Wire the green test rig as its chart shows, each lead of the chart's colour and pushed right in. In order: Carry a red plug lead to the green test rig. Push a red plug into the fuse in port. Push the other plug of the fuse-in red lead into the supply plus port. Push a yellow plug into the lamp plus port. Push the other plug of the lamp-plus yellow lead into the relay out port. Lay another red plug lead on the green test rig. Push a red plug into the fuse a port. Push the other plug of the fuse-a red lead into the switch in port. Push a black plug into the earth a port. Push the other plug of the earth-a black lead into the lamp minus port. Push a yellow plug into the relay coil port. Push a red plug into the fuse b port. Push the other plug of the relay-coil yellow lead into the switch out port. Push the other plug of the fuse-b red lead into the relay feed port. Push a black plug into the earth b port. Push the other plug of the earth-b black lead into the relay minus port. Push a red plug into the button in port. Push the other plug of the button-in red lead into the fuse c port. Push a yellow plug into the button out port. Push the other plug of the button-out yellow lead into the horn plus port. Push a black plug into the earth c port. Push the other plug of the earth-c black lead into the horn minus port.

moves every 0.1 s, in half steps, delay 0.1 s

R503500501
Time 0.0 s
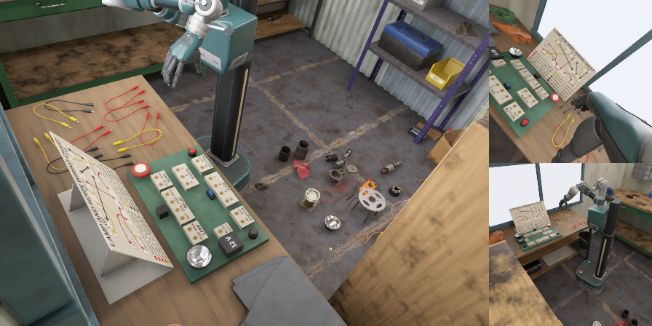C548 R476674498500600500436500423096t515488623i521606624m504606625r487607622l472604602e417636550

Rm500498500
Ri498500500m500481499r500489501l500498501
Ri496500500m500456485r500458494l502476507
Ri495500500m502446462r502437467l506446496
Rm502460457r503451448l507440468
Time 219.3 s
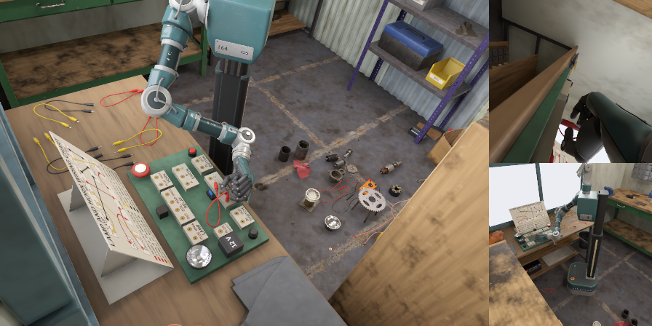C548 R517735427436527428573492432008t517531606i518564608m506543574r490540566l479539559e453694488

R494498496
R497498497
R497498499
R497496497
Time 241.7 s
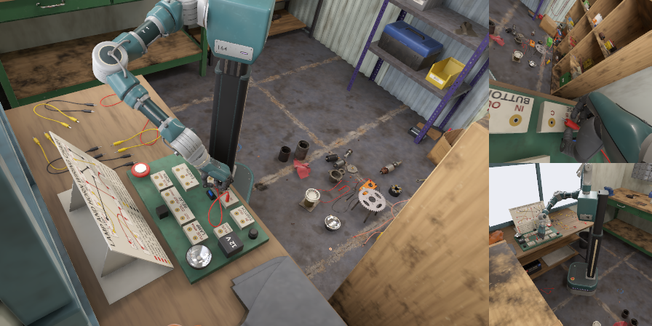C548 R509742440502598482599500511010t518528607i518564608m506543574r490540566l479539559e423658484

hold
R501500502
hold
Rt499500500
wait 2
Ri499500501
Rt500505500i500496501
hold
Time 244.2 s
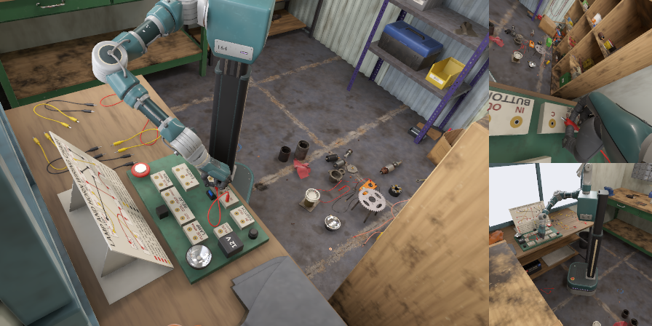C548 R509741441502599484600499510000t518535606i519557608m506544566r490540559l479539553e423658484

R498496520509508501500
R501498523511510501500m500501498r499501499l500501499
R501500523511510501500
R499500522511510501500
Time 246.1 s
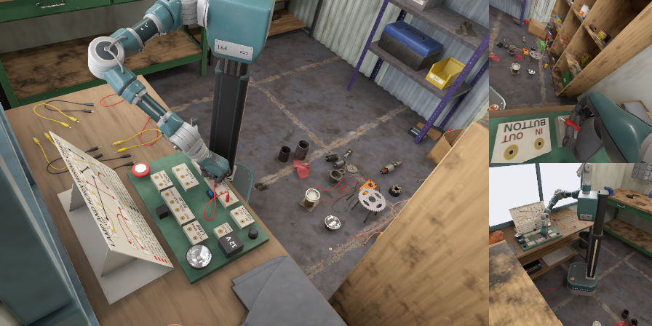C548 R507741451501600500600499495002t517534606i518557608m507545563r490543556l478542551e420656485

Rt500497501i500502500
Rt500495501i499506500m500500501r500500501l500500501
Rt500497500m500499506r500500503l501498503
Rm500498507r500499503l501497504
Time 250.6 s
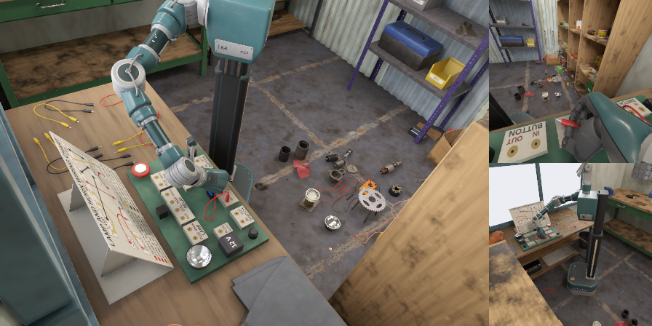C548 R507742450501585553600500499001t518534606i519557608m507543574r490540566l479539560e436668480

Rt501504498i501495497m500500497r500500497l500500498
Rt501507497i502493497l501500497
Ri501493497m500500497r500500497
Rt500504498i500495498m500500497r500500497l501501497
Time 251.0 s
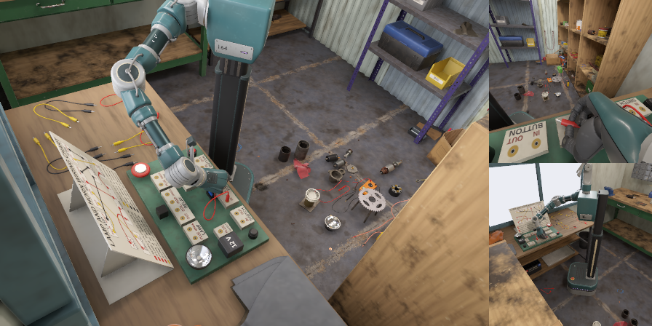C548 R507742451501585553600500499000t518534606i519556607m507543571r490540563l479539557e436668480

Rm500500497r500500497
R503502503t500502499i501497499m500500497r500500497l500500498
Rt500503499m500500497r500500497l500500498
Rt500504498i501496498m500500497l500500498
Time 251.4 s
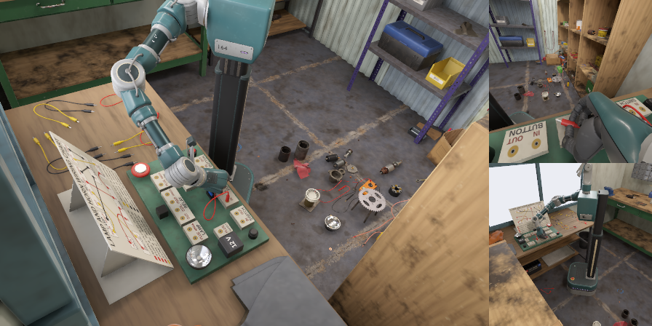C548 R507742451501585553600500499000t518534606i519556607m507543567r490540560l479539554e436668480

Rt500505498i500495497m500500497r500501498l500501498
Ri500494497m500501498
Rt500506497i501494497m500501498r499501498l500501499
Ri501493497m500501499r499501499l500501499
Rm500501499
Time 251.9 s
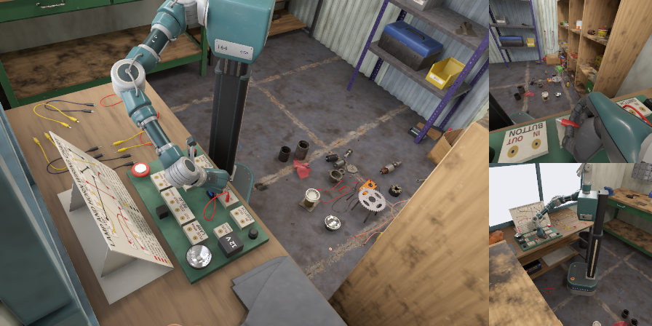C548 R507742451501585553600500499001t518535606i519556607m507544563r490541557l479541552e436669480

R501500502r500502499l500501499
R501502502
hold
Ri501494497
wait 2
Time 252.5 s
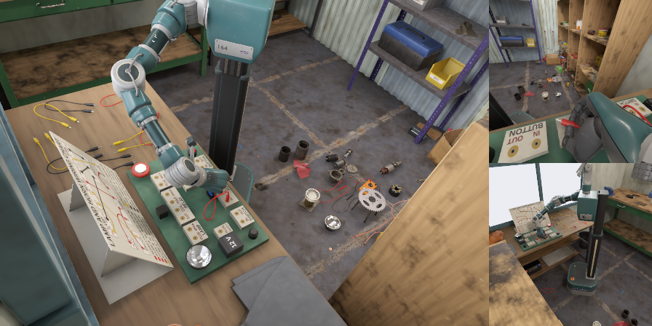C548 R507742451501585553600500499001t518535606i519556607m507545563r490543556l478542551e436669480

R501498502
R501494504
R501486504t501505498
R503478503t501503499i501497498
R504466501496498501500t500502499m500500501l500500501
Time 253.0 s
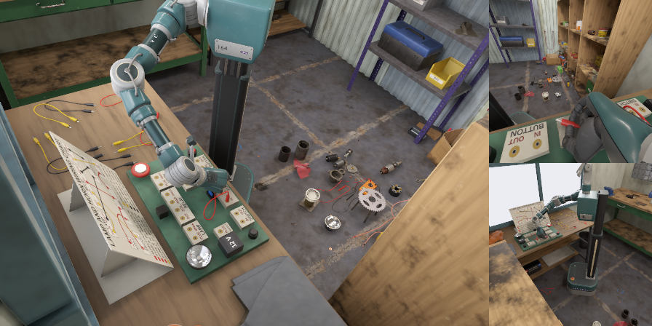C548 R507740451501585553600500499001t518535606i519556608m507545563r490543556l478542551e435667480

R504456501490498501500r500500501
R506446498481498500500m500499502l501499501
R507440496474496498500r500499501l501499501e469450502
R509438490468494498500
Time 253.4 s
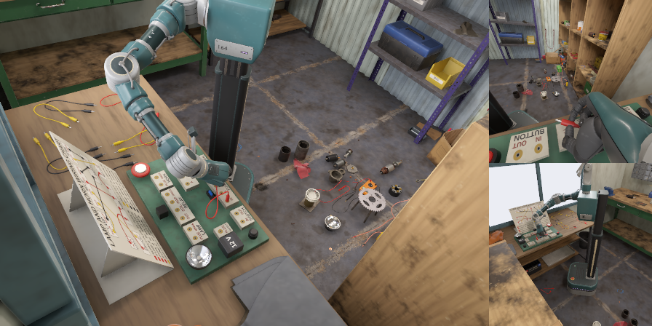C548 R508733450500588547600500500001t518534606i519556608m507545564r490543557l478542552e431663480

R513442487468494498500
R516452484468496500500
R515462482468496500500
R512468479468496498500
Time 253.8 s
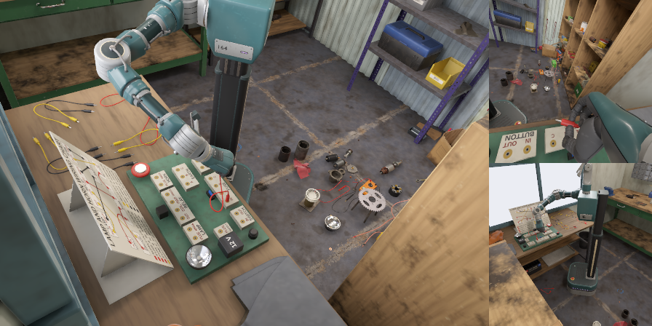C548 R510720446499597523600500504001t518534606i519556607m507544565r490542557l479541552e426651481

R509472476467496496500
R506474473467498496500e489476504
R504476469467498496500
R503478465468496498500
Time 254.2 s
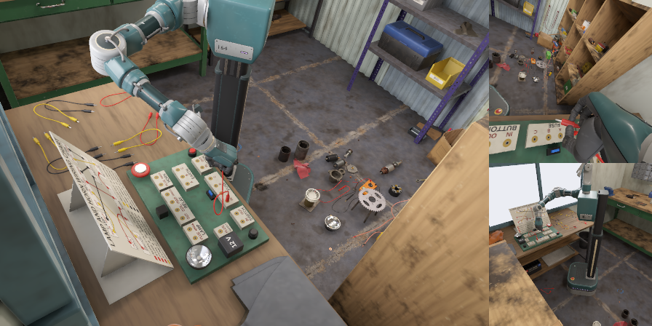C548 R511716441500600503600500506001t518534606i519556607m507544565r490542557l479541552e424647481

R499482460468496498500
R500484456468498498500
R501484453467498496500
R505486452467496496500e500496500
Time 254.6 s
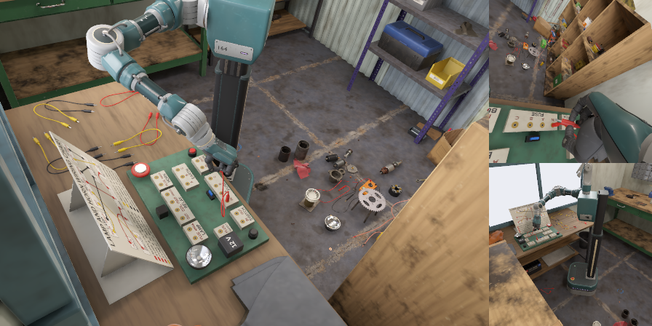C548 R511712431502598480600500509001t518534606i519556607m507544565r490542557l479541552e422645482

R505492452467496496500
R505496452468498498500
R505500454468498498500
R508504449467498496500
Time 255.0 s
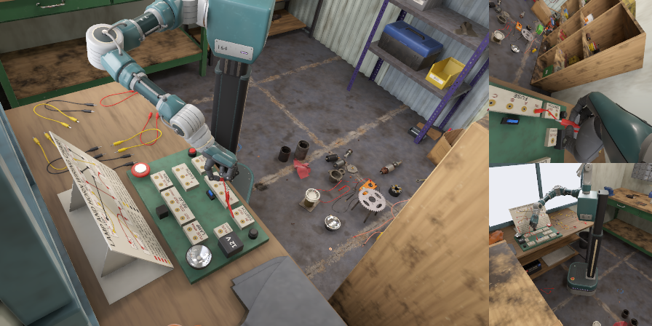C548 R511710420505591458599500511001t518534606i519556607m507544565r490542557l479541552e422645482

R510512444466498495500
R511522439466498495500e518532492
R511528439467498496500t501503498
R513534445467498496500t501504498i500496498m500501499r500501499
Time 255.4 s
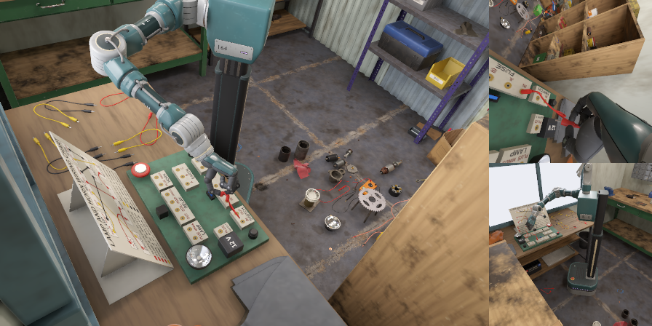C548 R513712406508577437599500513001t518534606i519556607m507544565r490542557l479541552e426651481

R512538456467498496500t501505498i500495498l500501499
R510540473469498496500t501506497i501494497m500501499
R505544490473500494500m500500499
R503550501480502492500t501507497i501493497
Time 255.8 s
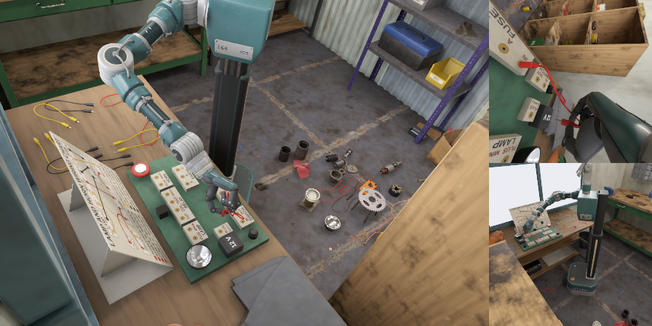C548 R515718397511563423599500514001t518534606i519556607m507545564r490543557l478542551e428658480

R500552506487504492500t500507497r500500499
R501542504491504492500t500505498i501495498
R503530503494504496500t500504499
R505514502i501496498m500500501r500500501
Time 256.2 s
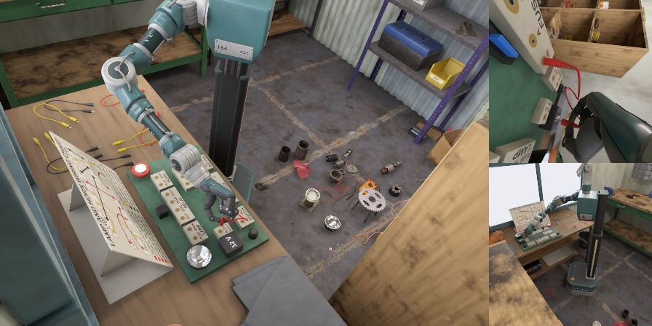C548 R515728397513554417599496512001t518535606i519556608m507545563r490543556l478542551e429672485

R504506505l500499501
Rm500500502
hold
hold
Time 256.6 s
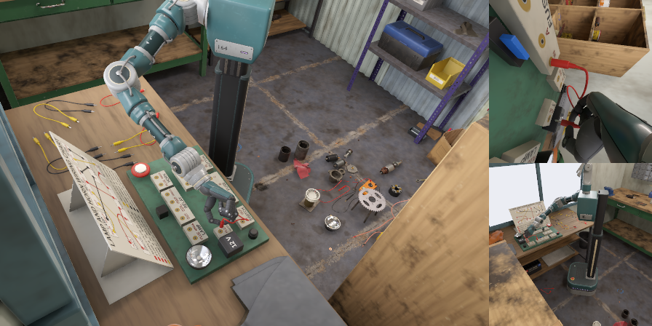C548 R515730397512553416599495511001t517534607i519556608m507545565r490543557l478541552e430675486

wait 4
R505498502
hold
hold
hold
R503500503t501506497i501494497
R501504504t501508496i501493496m500500499
R501508504m500500498r499500499l501501499
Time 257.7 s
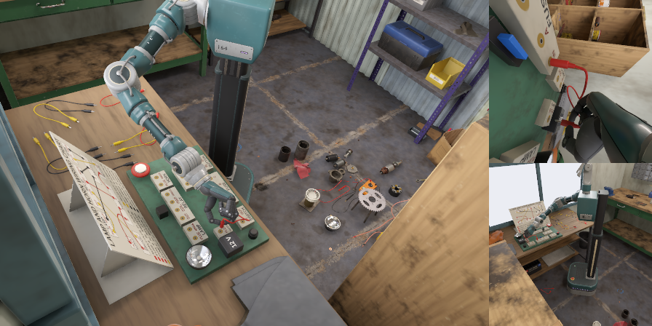C548 R515730397512553416599495511001t518534607i519556608m507545565r490543557l478541552e430675486

R502510506
R504510505
R503508503
R503506503
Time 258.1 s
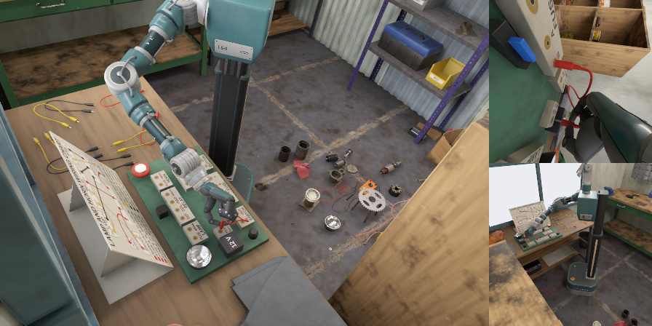C548 R515732397512553416599495511001t518534606i519556608m507545563r490543556l478542551e430675486

hold
R503504503
R503502503
R503502503
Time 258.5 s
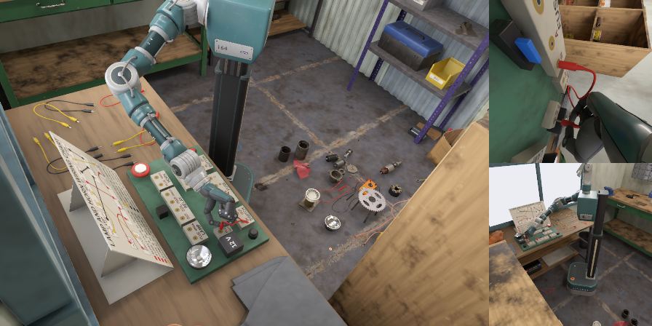C548 R515733397512553416599495511001t518534606i519556608m507545563r489543556l478542551e431675486

R504502505
hold
R504504505
R503504503t501509495i502491495
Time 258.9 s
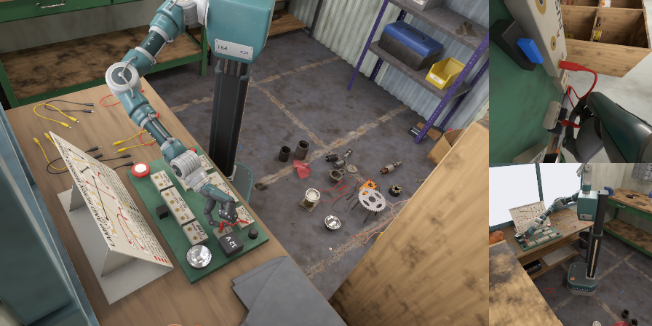C548 R515734397512553416599495511001t517534606i519556608m507545563r489543556l478542551e431676486

R503506503t501509496i501492496
R503504503t501508496m500500499r500501499
hold
R501504504t502509496i502491495
